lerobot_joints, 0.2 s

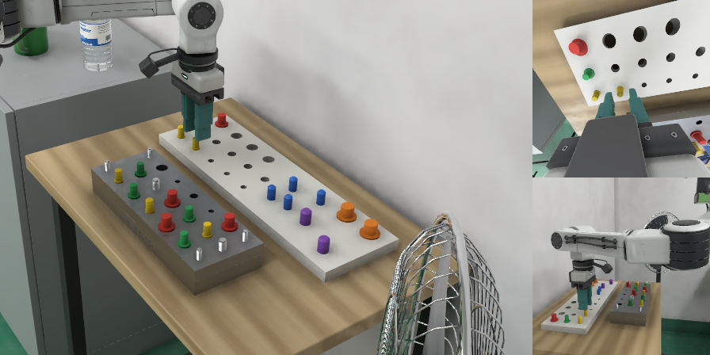R joints -69 79 89 90 -80 -91 -22, 793 178 863, 0 0 -100, 0 -100 0, 29. Torso joints 355. Base. Camera 120 -882 1560, 52 66 -54, 80 -59 5
{"j1.pos": -68.6, "j2.pos": 79.4, "j3.pos": 89.1, "j4.pos": 90.4, "j5.pos": -79.7, "j6.pos": -91.1, "j7.pos": -21.6, "grip.pos": 31, "t1.pos": 354.7, "forward.pos": 0.0, "left.pos": 0.0, "turn_left.pos": 0.0}

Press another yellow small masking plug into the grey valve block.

{"j1.pos": -68.7, "j2.pos": 78.0, "j3.pos": 90.2, "j4.pos": 89.9, "j5.pos": -78.1, "j6.pos": -89.8, "j7.pos": -21.2, "grip.pos": 31, "t1.pos": 354.0, "forward.pos": 0.0, "left.pos": 0.0, "turn_left.pos": 0.0}
